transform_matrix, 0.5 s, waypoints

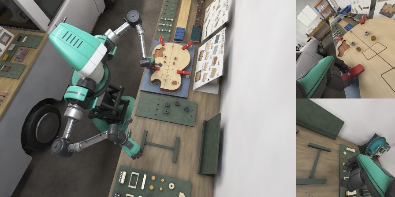R 453 -416 207, 0 1 -100, 91 -42 -1, 28, tips 15 25 124, 21 68 125, 4 69 125, -12 69 122, -27 71 109. L 389 248 73, 0 0 -100, 2 -100 0, 19, tips 15 -29 125, 24 -62 126, 6 -63 125, -10 -43 56, -22 -41 51. Base. Camera 649 -575 1303, -17 40 -90, 97 23 -8
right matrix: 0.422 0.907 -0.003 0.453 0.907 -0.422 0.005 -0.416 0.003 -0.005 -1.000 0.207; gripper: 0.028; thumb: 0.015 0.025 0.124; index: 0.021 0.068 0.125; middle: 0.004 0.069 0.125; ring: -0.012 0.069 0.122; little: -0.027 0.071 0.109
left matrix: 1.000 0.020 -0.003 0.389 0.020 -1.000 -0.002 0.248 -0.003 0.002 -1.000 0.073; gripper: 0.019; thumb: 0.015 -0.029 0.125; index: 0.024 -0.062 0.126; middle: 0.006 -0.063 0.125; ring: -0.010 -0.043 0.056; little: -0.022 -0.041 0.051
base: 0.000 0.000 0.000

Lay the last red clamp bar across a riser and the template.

right matrix: 0.422 0.907 -0.006 0.453 0.907 -0.422 0.007 -0.416 0.004 -0.008 -1.000 0.206; gripper: 0.029; thumb: 0.015 0.025 0.125; ring: -0.012 0.070 0.122; little: -0.028 0.072 0.109
left matrix: 1.000 0.020 -0.003 0.388 0.020 -1.000 -0.002 0.248 -0.003 0.002 -1.000 0.073; gripper: 0.035; thumb: 0.015 -0.019 0.125; index: 0.024 -0.074 0.126; middle: 0.007 -0.074 0.125; ring: -0.010 -0.041 0.058; little: -0.022 -0.040 0.052
base: -0.001 0.000 0.000
